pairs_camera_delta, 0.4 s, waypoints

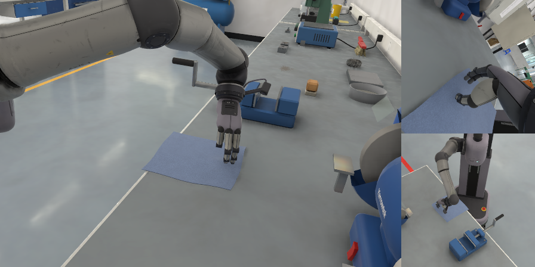R 64 41 736, -8 88 46, -7 46 -89, 36, tips 14 19 104, 20 67 105, 5 68 105, -8 34 55. Camera 1197, 8 -89 -45

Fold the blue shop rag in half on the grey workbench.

position x=-29 y=-8 z=+1 rotation rx=+1.7 ry=-18.6 rz=-9.4 grip=+13 thumb thumb_x=+0 thumb_y=-11 thumb_z=+1 index index_x=+1 index_y=+3 index_z=+0 middle middle_x=+0 middle_y=+3 middle_z=+1 ring ring_x=+0 ring_y=+0 ring_z=+0
